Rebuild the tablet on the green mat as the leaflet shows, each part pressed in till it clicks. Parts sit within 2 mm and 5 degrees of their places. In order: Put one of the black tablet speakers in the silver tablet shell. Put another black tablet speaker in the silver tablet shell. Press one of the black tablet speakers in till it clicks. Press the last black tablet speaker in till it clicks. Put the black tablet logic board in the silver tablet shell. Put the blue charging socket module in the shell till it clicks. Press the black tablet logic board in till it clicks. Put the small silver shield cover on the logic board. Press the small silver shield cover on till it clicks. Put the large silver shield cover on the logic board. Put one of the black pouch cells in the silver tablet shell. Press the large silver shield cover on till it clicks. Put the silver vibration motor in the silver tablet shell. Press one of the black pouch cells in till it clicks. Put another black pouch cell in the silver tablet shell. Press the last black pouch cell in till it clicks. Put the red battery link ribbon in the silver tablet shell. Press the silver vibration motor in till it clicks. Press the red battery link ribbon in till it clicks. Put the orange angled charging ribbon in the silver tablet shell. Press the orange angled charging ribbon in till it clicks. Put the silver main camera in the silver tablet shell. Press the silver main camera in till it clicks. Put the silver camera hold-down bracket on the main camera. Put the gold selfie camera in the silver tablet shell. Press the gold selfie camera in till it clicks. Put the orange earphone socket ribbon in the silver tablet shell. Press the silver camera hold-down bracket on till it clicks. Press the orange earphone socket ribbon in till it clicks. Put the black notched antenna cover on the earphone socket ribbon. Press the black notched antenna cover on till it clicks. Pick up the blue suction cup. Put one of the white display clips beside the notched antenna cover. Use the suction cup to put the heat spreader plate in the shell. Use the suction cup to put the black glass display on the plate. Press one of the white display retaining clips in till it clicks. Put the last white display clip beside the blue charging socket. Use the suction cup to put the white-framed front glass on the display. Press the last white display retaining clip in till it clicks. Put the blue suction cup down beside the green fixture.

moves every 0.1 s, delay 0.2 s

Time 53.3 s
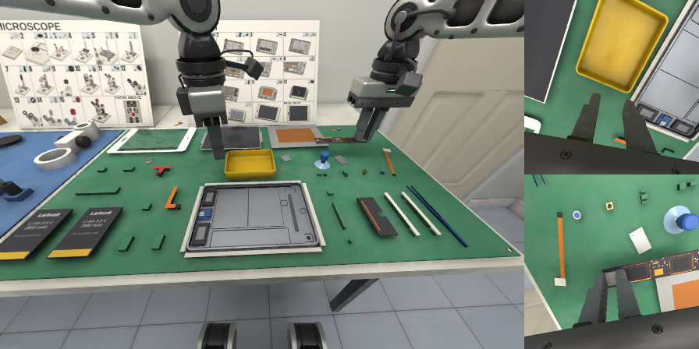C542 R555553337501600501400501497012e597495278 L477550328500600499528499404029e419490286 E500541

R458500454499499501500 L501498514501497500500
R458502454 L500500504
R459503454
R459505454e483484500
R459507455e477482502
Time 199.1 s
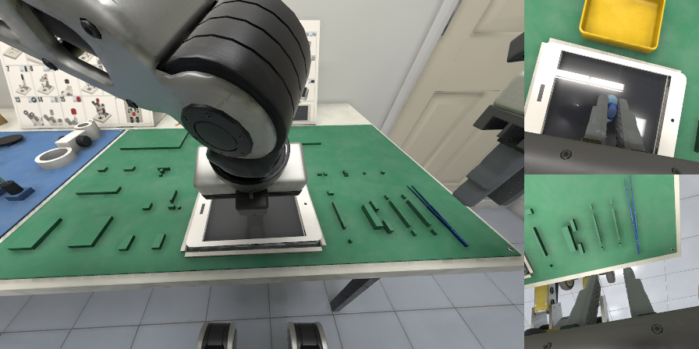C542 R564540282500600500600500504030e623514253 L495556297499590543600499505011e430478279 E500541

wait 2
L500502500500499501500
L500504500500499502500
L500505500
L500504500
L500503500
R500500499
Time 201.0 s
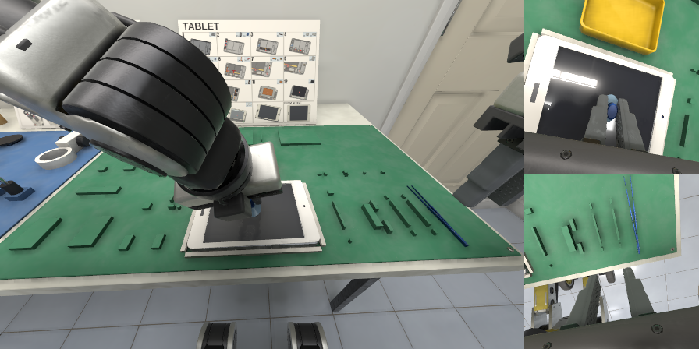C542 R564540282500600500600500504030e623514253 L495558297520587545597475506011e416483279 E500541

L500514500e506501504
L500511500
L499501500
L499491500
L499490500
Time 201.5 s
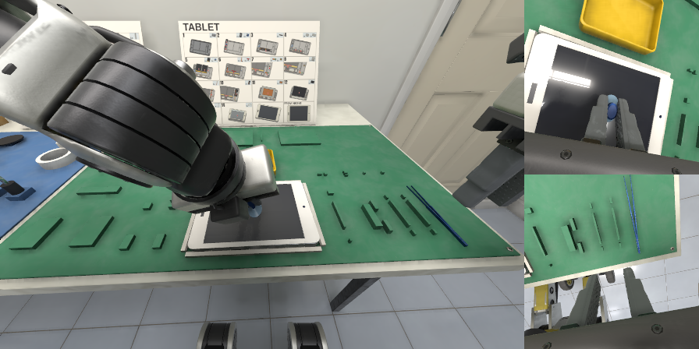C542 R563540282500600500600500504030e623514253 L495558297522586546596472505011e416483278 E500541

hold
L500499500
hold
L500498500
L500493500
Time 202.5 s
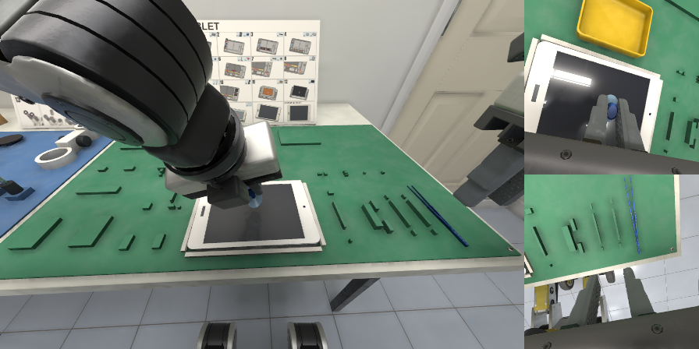C542 R563540282500600500600500504030e623514253 L497552299521587544596474505011e418481278 E500541

L540501533500510507500e542505519
L542504535501510508500e545509519
L542507537501511508500e546514518
L542508537501511507500
L541509535502510507500
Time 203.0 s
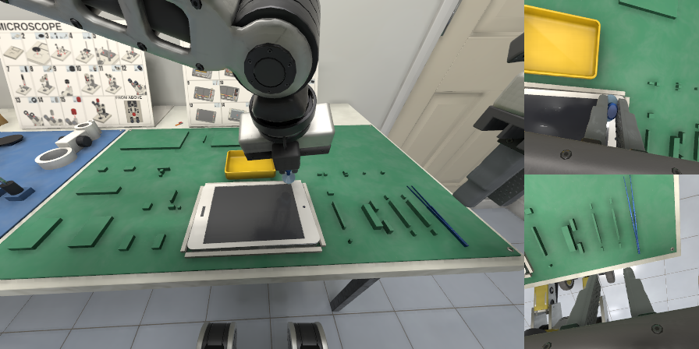C542 R563540282501600500600499504030e623514253 L516552315516590541599487489011e440485288 E500541

L538510532502510507500
L529510525502508505500
L519509517502505503500
L509505509
L503502503
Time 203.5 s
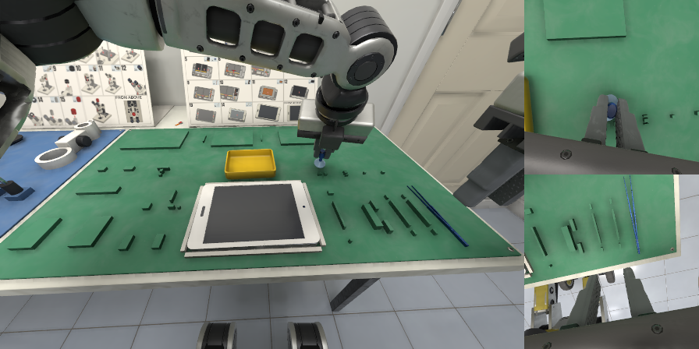C542 R563540282500600500600500504030e623513253 L533557330513591540596498473011e457494292 E500541

hold
hold
L500504500500501500500
L499508501
L499508501
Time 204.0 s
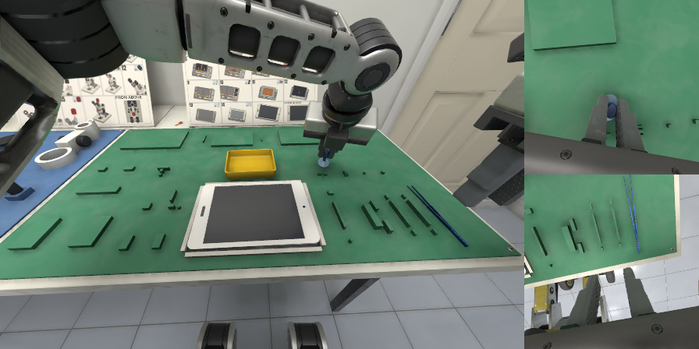C542 R563540282500600500600500504030e623514253 L536558332513590541596500471011e460496293 E500541

L500505500
L500506500
hold
hold
L500503500
L500502500500500500519
L500501500
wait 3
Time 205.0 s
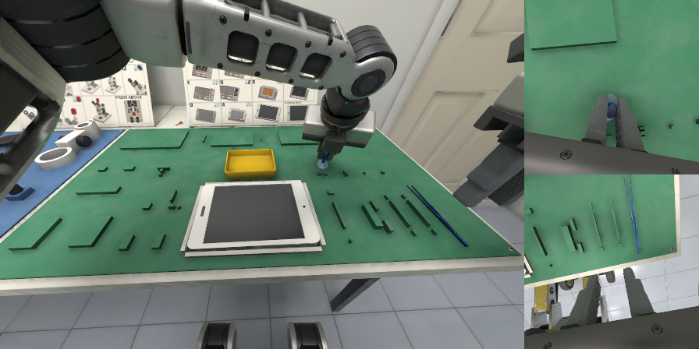C542 R564540282500600500600500504030e623514253 L536560332513590541596500470011e459497293 E500541

hold
L500499500e501497498
L500493500e500495497
L500486500e499493497
L500479500e499492496
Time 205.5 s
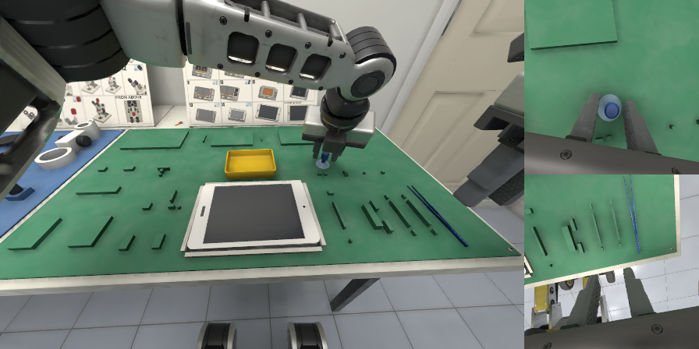C542 R563540282500600500600500504030e623513253 L536560332513590541596500470030e460496293 E500541

L500478500
L500485500
hold
hold
hold
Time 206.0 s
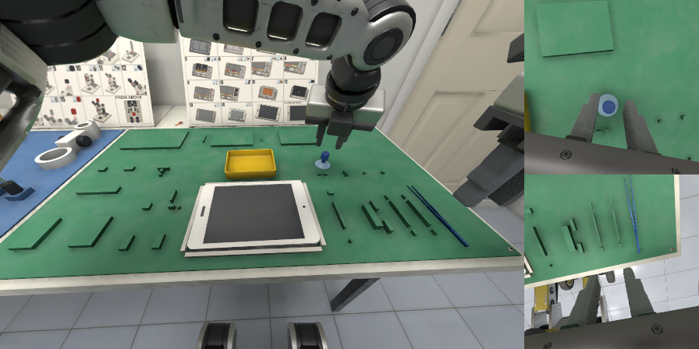C542 R564540282500600500600500504030e623514253 L536551332513590541596500470030e459493291 E500541

L490499498500500500510
L478497495
L464494492
L454493489e454486495
L446492488e447486491
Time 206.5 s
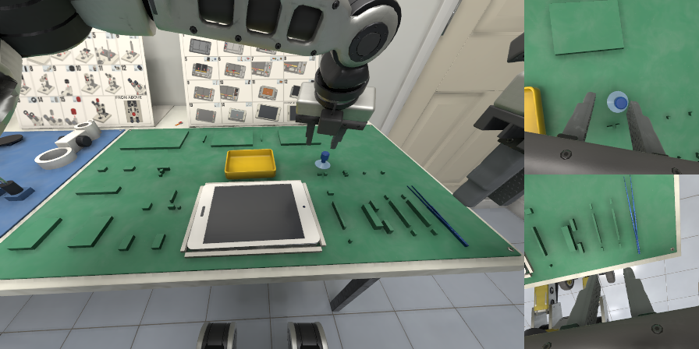C542 R563540282500600500600500504030e623514253 L527550330513590541596500470040e450491291 E500541

L443492487e443490487
L441492487e442495484
L440491487e442499480
L440491487e442503477
L440492486e443508473
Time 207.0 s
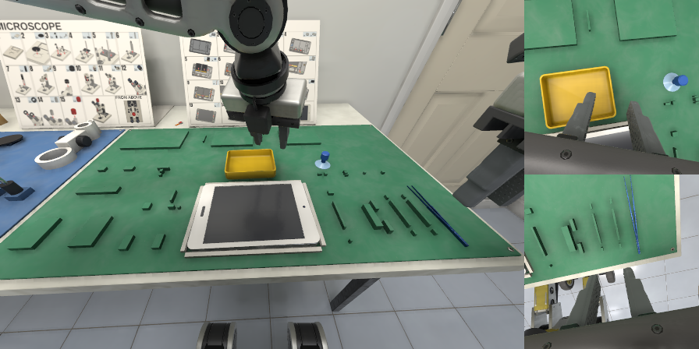C542 R564540282500600500600500504030e623514253 L497545323514590541595499470040e420486284 E500541

L440492486e445512470
L441492486e448517467
L443492487e452520465
L446493488e459523465
L457494491e470520471
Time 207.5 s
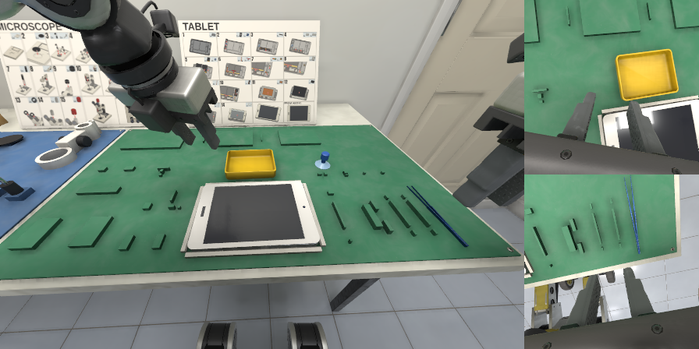C542 R564540282500600500600500504030e623514253 L466541316514590541595499470040e392494267 E500541

L471496494
L485498497
hold
hold
hold
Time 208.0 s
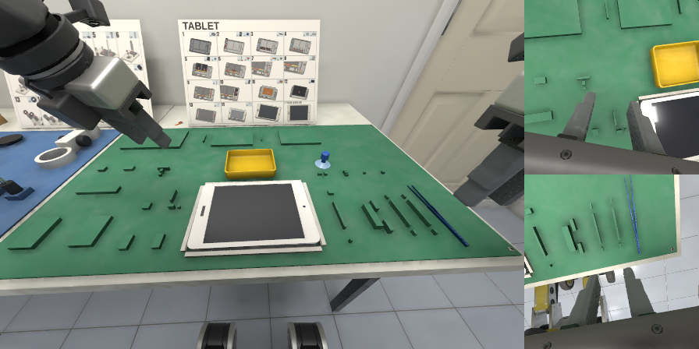C542 R564540282500600500600500504030e623514253 L453539313513590541595499470040e382501258 E500541

hold
hold
hold
hold
hold
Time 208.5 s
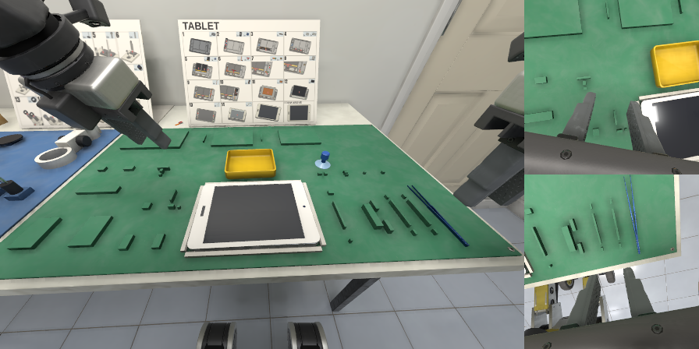C542 R563540282500600500600500504030e623513253 L453539313513590541596500470040e382500258 E500541

hold
hold
hold
hold
hold
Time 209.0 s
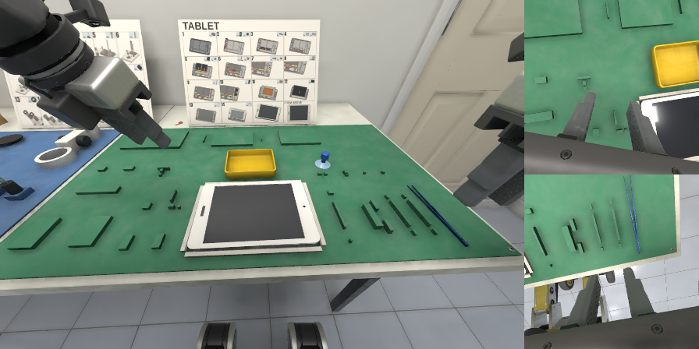C542 R563540282500600500600500504030e623513253 L453539313513590541596500470040e382500258 E500541

done
